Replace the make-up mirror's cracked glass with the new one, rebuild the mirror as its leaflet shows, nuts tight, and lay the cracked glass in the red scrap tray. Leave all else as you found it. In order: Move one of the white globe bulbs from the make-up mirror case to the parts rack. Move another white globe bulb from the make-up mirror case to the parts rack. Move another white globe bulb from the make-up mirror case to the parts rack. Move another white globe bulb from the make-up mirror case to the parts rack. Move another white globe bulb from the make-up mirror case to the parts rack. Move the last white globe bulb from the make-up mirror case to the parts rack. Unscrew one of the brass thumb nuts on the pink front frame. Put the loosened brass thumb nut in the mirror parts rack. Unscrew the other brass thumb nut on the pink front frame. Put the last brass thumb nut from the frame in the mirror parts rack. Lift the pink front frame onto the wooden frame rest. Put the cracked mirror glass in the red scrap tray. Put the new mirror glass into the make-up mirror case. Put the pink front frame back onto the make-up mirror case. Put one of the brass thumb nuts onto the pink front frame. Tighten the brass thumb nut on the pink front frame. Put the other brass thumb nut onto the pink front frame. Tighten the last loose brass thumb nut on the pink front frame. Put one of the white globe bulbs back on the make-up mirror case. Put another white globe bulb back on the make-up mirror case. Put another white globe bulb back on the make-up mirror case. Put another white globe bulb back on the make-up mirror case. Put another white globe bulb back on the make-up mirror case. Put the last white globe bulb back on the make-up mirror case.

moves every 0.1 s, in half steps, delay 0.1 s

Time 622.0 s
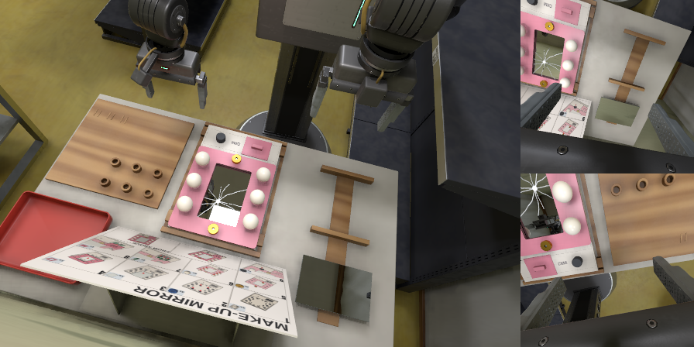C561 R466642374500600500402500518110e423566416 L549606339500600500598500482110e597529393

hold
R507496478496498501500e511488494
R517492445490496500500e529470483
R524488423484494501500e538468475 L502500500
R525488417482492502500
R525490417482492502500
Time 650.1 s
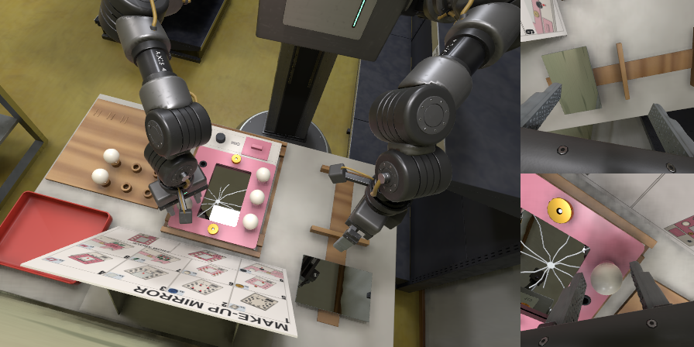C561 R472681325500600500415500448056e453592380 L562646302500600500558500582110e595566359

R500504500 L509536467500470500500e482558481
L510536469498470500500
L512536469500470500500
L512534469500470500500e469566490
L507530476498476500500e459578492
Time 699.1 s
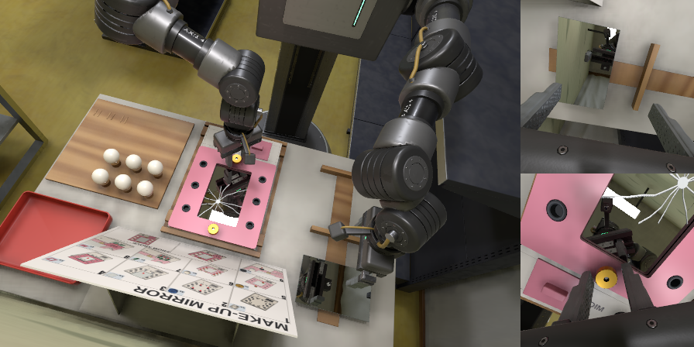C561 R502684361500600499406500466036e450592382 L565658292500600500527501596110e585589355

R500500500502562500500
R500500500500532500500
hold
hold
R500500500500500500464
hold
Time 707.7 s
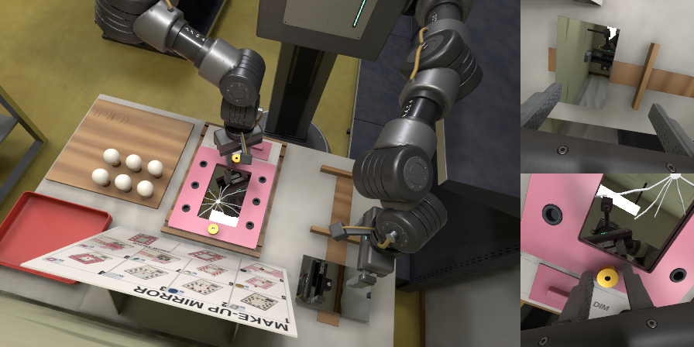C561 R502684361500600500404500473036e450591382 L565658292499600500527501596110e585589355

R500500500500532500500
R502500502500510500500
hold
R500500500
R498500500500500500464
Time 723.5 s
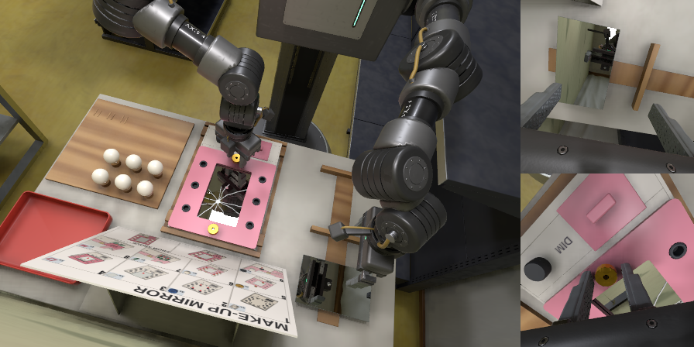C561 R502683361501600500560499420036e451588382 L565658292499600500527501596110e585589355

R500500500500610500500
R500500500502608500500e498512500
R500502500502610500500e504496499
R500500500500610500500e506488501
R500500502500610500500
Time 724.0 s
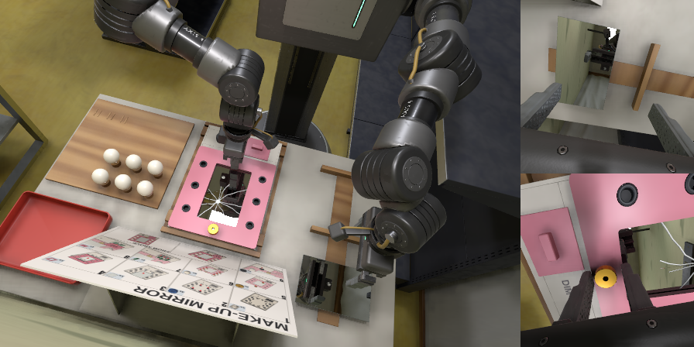C561 R502683361500600500462500407036e451588382 L565658292500600500527500596110e585589355

R500500502500608500500
R500498500500608500500e498508498
R500500500500606500500
R500500500500588500500
R500500502500562500500
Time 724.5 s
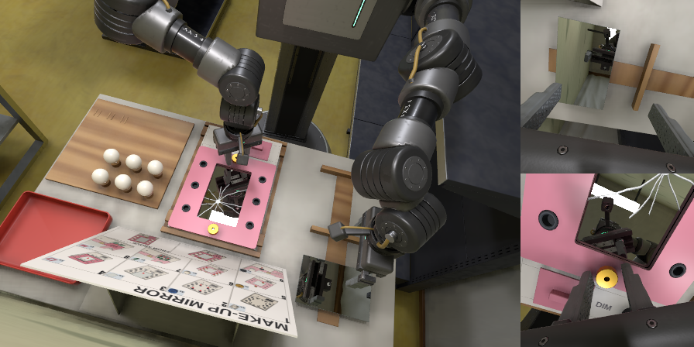C561 R502683361500600500402500482036e450592382 L565658292500600500527501596110e585589355

R500500500500532500500
R500500500
hold
R500500502500500500500
hold
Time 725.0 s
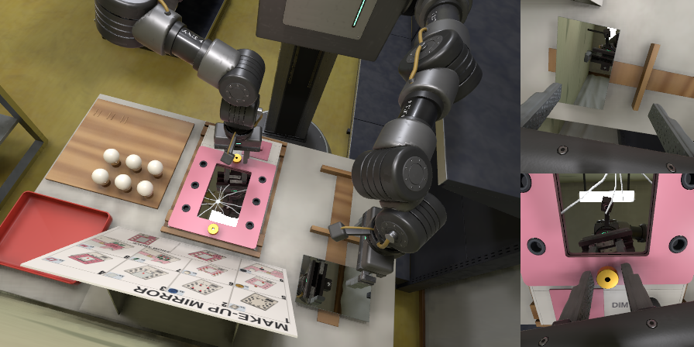C561 R502683361500600500400500503036e450592382 L565658292499600500527501596110e585589355

R500500500
R500500500500500500464
hold
hold
hold
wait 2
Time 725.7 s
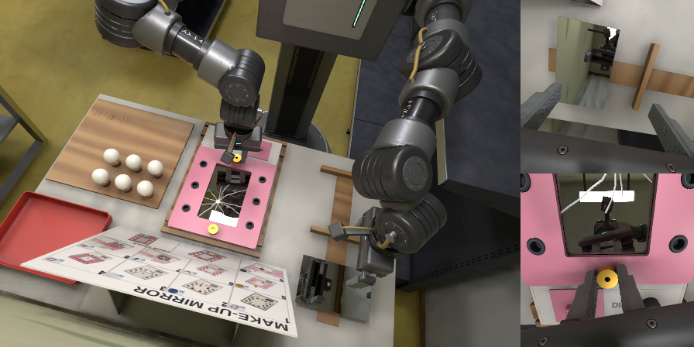C561 R502683361500600500400500503025e449593382 L565658292500600500527500596110e585589355

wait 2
R500498500500476500500
R500498500500450500500e504488501
R500498500500424500500
R500498500500402500500
R498498500500392500500e504484501
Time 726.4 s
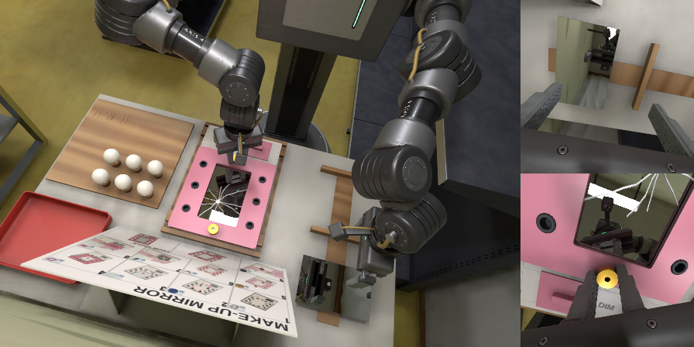C561 R502683361500600500413500451025e450591382 L565658292499600500527501596110e585589355

R498498500500390500500
R498498500500392500500
R498498498500390500500e506484501
R498498498500390500500
R498496498500392500500
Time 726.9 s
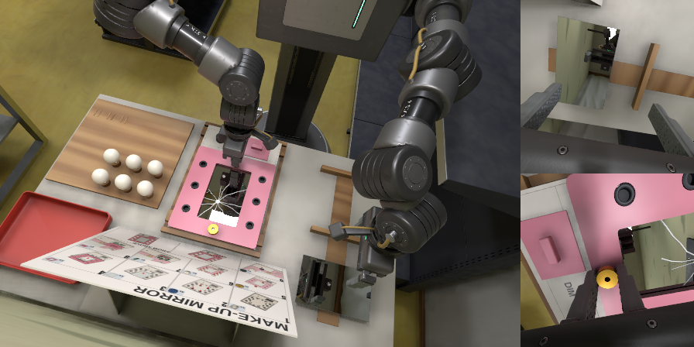C561 R502683361500600500497500400025e451587382 L565658292499600500527501596110e585589355

R498496498500390500500e508482500
R500496498500390500500
R499496496498392500500
R499496496498390500500e509482502
R499496496498392500500
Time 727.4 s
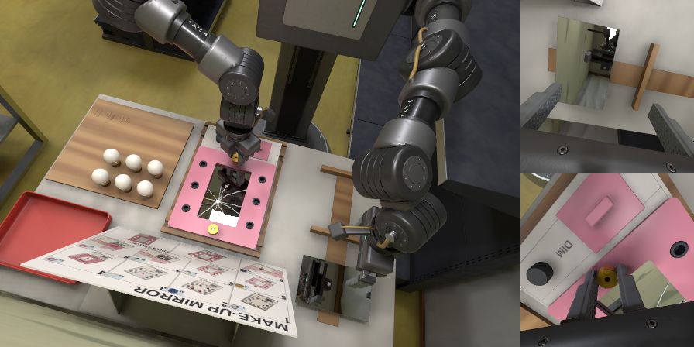C561 R502683361501600500584500446025e453583382 L565658292499600500527501596110e585589355

R500496498500392500500
R499498496500390500500e510482500
R499500496498390500500
R501498496498390498500
R501498496500392498500
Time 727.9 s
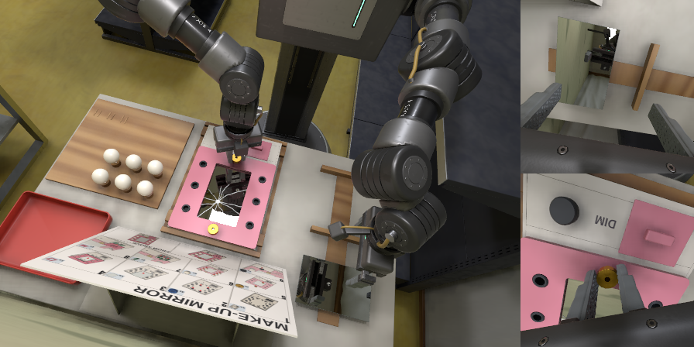C561 R501683361500600501590500544025e455579382 L565658292499600500527501596110e585589355

R501498496500392500500e513482501
R501498496498392500500
R503498495498390498500
R502500498500390498500e496502499
R502500498500390498500
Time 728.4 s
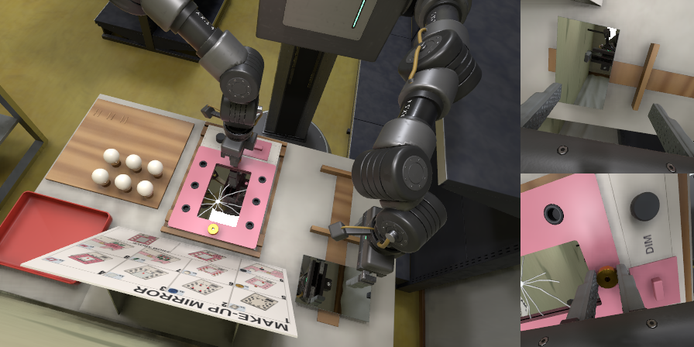C561 R502683361500600501508499600025e457576383 L565658292499600500527501596110e585589355

R502500498500392500500
R502498500498392500500e502500502
R502496500500396500500e494506501
R502498500500412500500
R500500500500436500500
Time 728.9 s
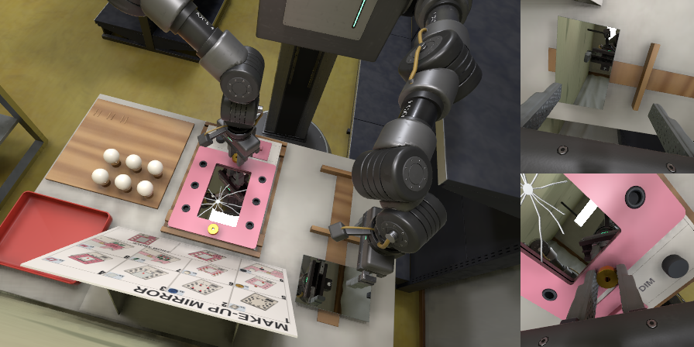C561 R502682361499600500423500564025e457576383 L565658292500600500527501596110e585589355

R500500500500468500500
R500500500500490500500
hold
hold
R502486500
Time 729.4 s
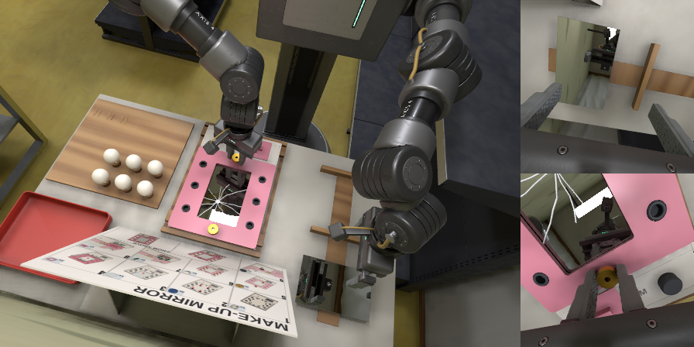C561 R502682361499600500415500553025e457576383 L565658292500600500527500596110e585589355

R502474500
R497470503500510500500
R491474504500522500500
R484482503500530500500
R478488505502534500500
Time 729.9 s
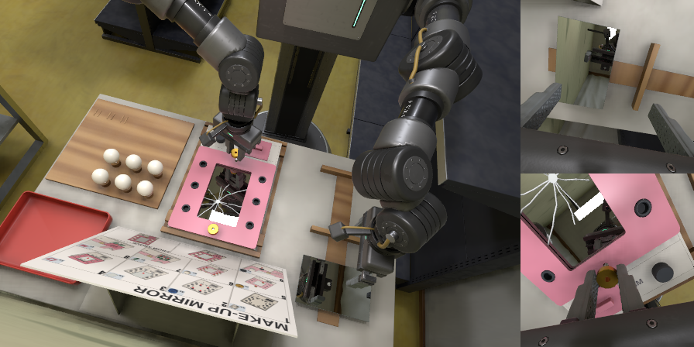C561 R500676361500600500423500564025e455572385 L565658292499600500527501596110e585589355

R475494506502536500500
R473498506500538500500
R473500506498538500500
R473500506500538500500
R473500508500538500500e478498513
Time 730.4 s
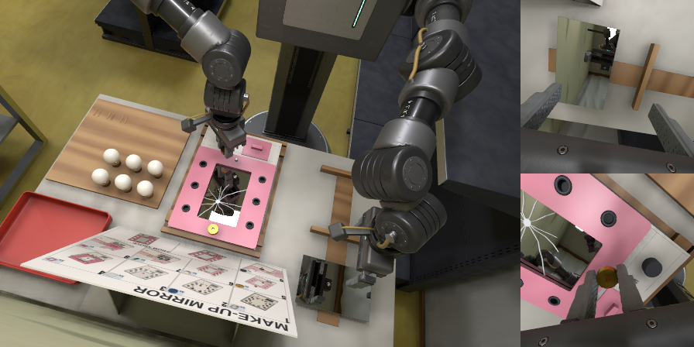C561 R493675363500600500450500587025e447573389 L565658292499600500527501596110e585589355

R475500507500538500500
R475498507500538500500
R475498509500536500500
R475498507500536500500
R475500507500538500500
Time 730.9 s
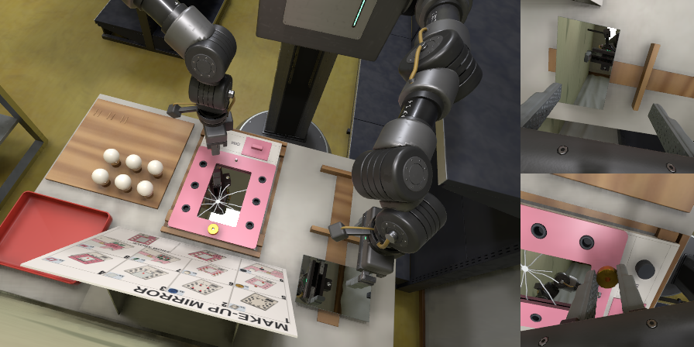C561 R486675365500600500484500599025e441573393 L565658292500600500527500596110e585589355

R475500507500538500500
R477500507500536502500
R475498506500538502500
R473498506500538500500
R475500506500536500500e480500519
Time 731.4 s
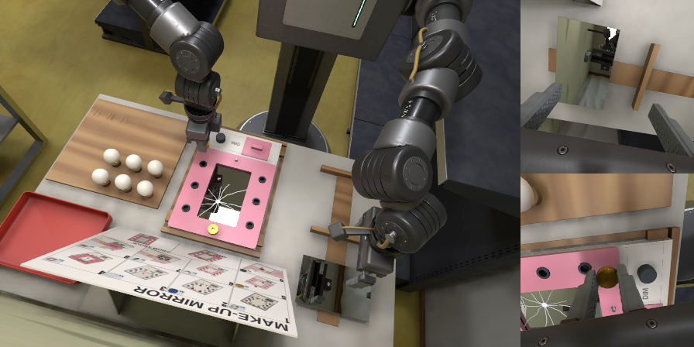C561 R479675366500600500520500598025e435575397 L565658292499600500527500596110e585589355

R475500507500538500500
R475498507500538500500
R473498508500538500500e473512518
R473500508500536500500e471522517
R475502507500538500500
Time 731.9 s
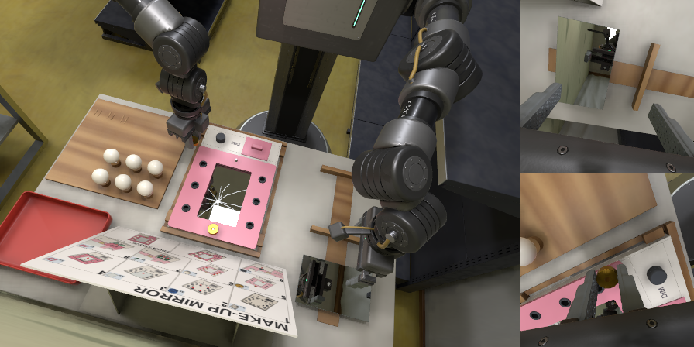C561 R472675368500600500553500585025e429577402 L565658292499600500527501596110e585589355

R473502508500538500500
R475500506500536502500
R473498508500536502500
R473498508500538500500
R473498506500538500500
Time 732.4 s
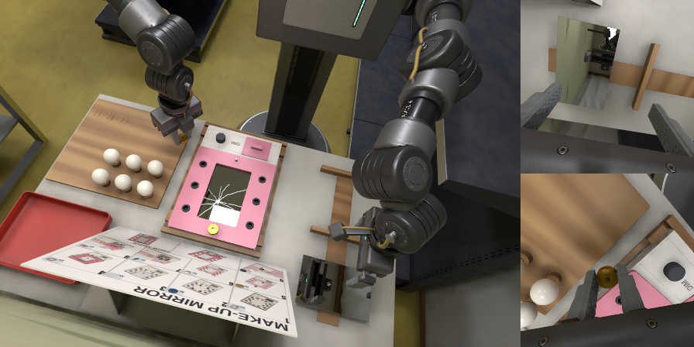C561 R464675370500600501579500561025e423580407 L565658292499600500527500596110e585589355

R473500506500538500500
R475502506500538500500
R475504507500536500500
R475504507500536500500
R475508507500538500500
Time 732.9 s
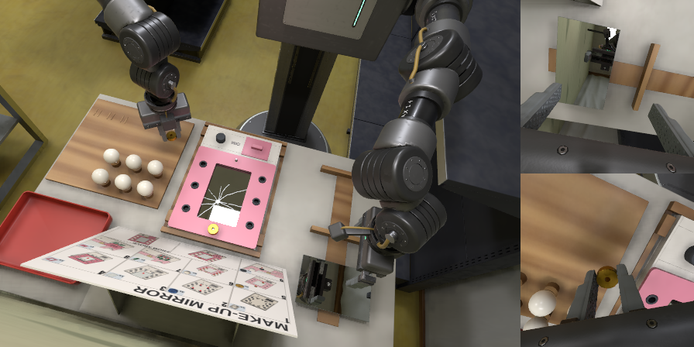C561 R457676372501600500596499530025e418582412 L565658292499600500527500596110e585589355

R477512505500538502500e491506514
R478516505500538502500
R484516503500536500500
R488520503498536500500
R492524502500532500500
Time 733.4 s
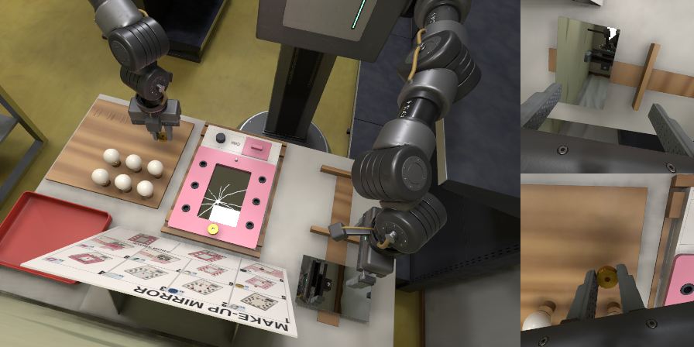C561 R452681373500600500600500494025e416586415 L565658292500600500527501596110e585589355

R496526501500526500500
R498528500500516500500
R498528500
R498524500
R500520500
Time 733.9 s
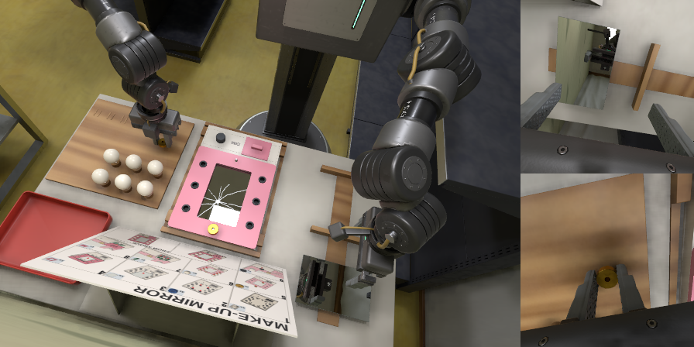C561 R451688373500600501598500481025e415591414 L565658292500600500527501596110e585589355

R500512500
hold
hold
R500500500500500500519
hold
hold
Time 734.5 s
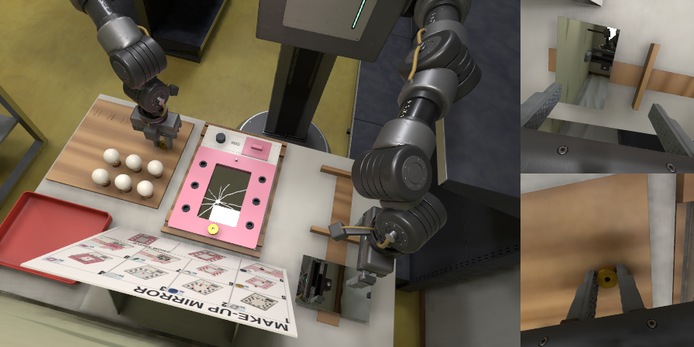C561 R451689373500600500598500481030e415591413 L565658292500600500527501596110e585589355

hold
hold
hold
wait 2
R502484500e502484502
R502468500
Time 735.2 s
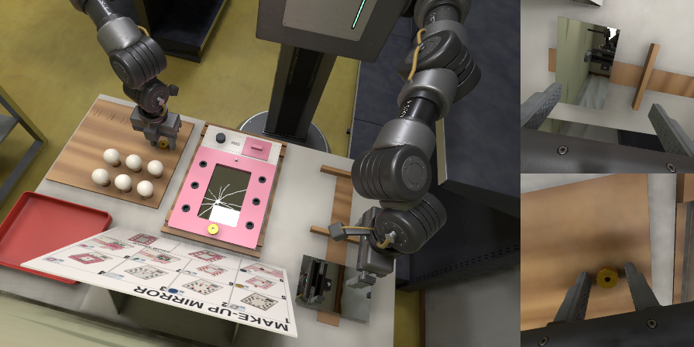C561 R451688373500600500598500482044e416590414 L565658292500600500527500596110e585589355

R502462502500506500500
R503466503500516500500
R500468500500526500500
R500468500500534500500
R502468498500536500500
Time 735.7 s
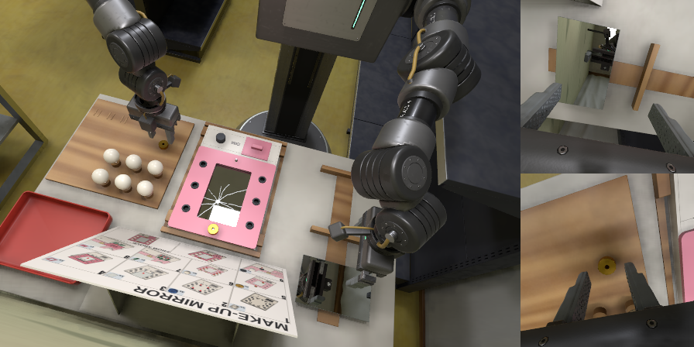C561 R451679373500600500593500464044e415585416 L565658292500600500527500596110e585589355

R503468495500538500500
R506468490500538500500
R506470489502538500500
R509476484502538500500e512480487
R512480481500538500500
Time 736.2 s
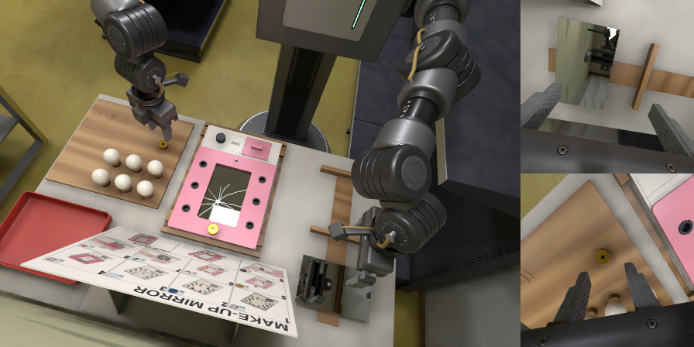C561 R452671370501600500575500434044e417581415 L565658292500600500527500596110e585589355

R516484478500536500500
R517488476500536500500
R517492474500538500500
R517496474500538500500
R517498476500538500500
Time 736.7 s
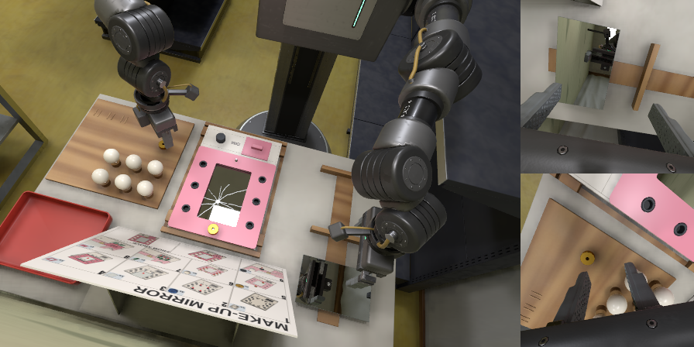C561 R457668364501600500547500412044e421580410 L565658292500600500527501596110e585589355

R517498474500538500500
R517498474500536500500
R517500474500536500500e526486476
R517500474500538500500e530478477
R517498474500538500500
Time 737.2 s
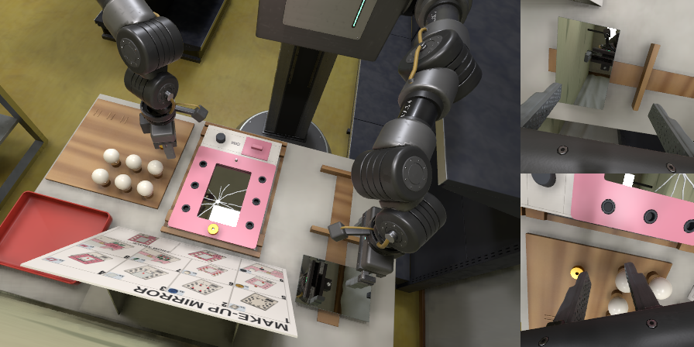C561 R461668357501600500513500401044e427578403 L565658292500600500527501596110e585589355

R515498474500538500500
R515500474500536500500
R517500474498536500500
R519500473498538500500
R519500473500538500500
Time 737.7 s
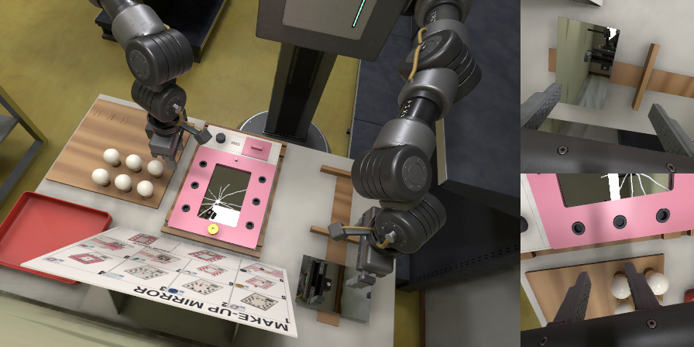C561 R466668349500600499477500403044e433579397 L565658292500600500527501596110e585589355

R515500476500534500500
R509500486500522500500
R503500495
hold
hold
R508500490500514500500e512496491
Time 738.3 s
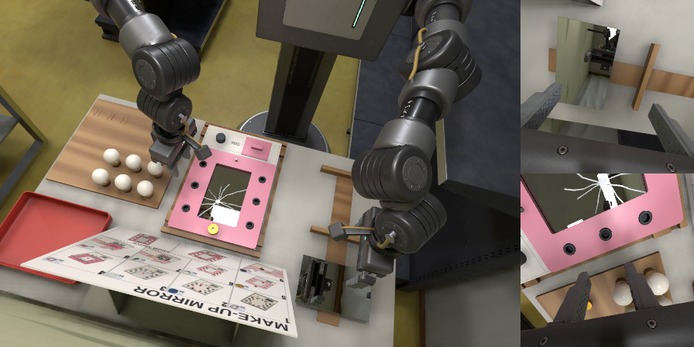C561 R468668346500600500461500408044e435580394 L565658292500600500527501596110e585589355

R516500478500530500500e527488484
R516498472500538500500e533486481
R516498470500538500500
R516500472500538500500
R517502474500538500500
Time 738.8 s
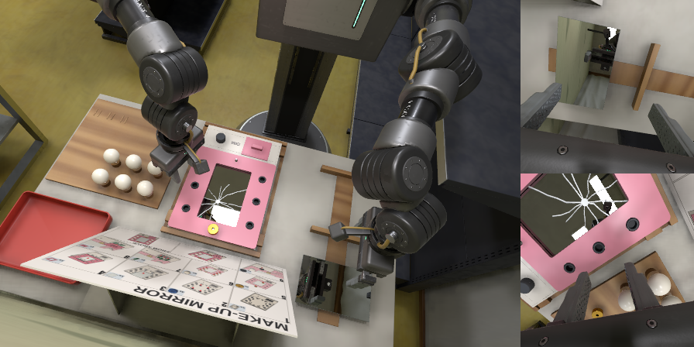C561 R472668340500600500436500423044e443579389 L565658292499600500527501596110e585589355

R517500474500538500500
R516500472500538500500
R516500472500538500500
R515500474500538502500e531498483
R517500474498536500500e535490484
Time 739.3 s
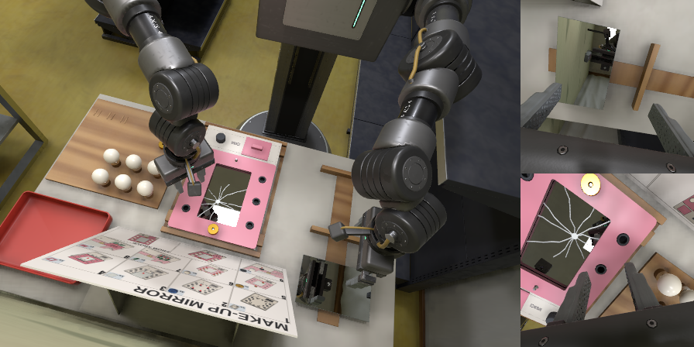C561 R476668332500600500413501451044e450581384 L565658292500600500527501596110e585589355

R517500474498536500500
R517500474500538500500
R517500474500538500500
R517500474500538500500
R517498474500538500500e535502484
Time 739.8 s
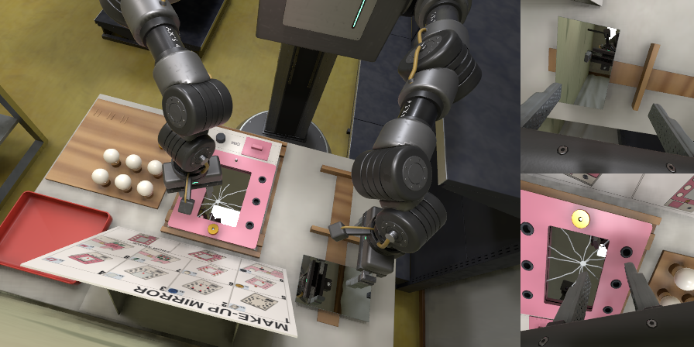C561 R481668325500600500401500485044e459583380 L565658292500600500527501596110e585589355

R519498473498536500500
R517500474498536500500e540502485
R517502474500538500500
R517500474500538500500
R517504474500538500500
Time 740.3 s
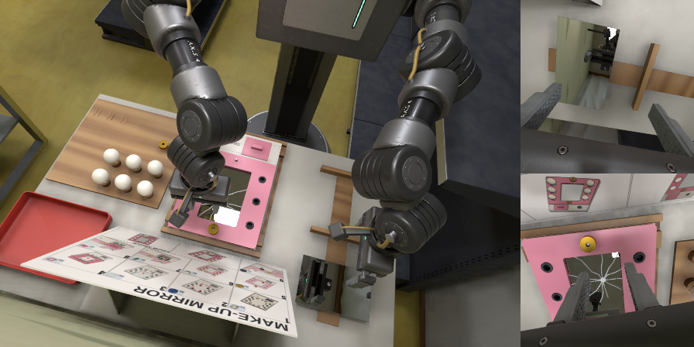C561 R485668318500600500402500520044e470585375 L565658292500600500527501596110e585589355

R515508476500536500500
R513512477500536500500
R512518481500536500500
R510524488498530500500
R505530495498522502500
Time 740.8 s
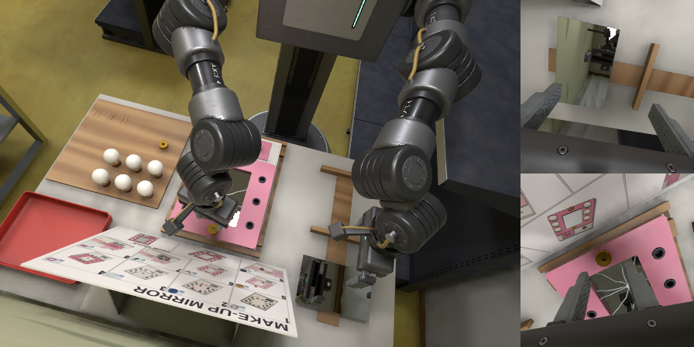C561 R489672312500600500415500552044e480593372 L565658292499600500527501596110e585589355

R500530498500512500500
R498528500
R500516500
hold
hold
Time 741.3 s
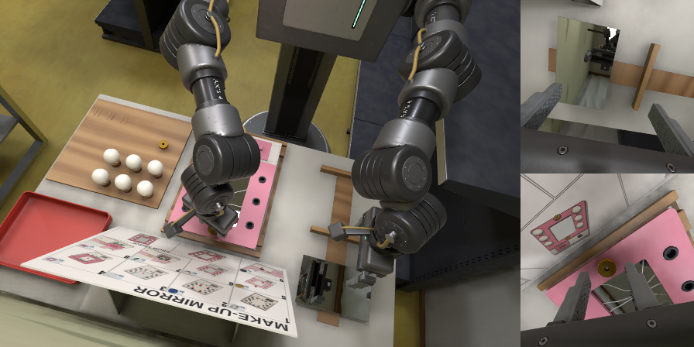C561 R489678311500600500419500559044e480597371 L565658292500600500527500596110e585589355

R500498500
R500500500
R498508500500504500500
R498516500500508500500
R500518500500510500500
R500518500500512500500
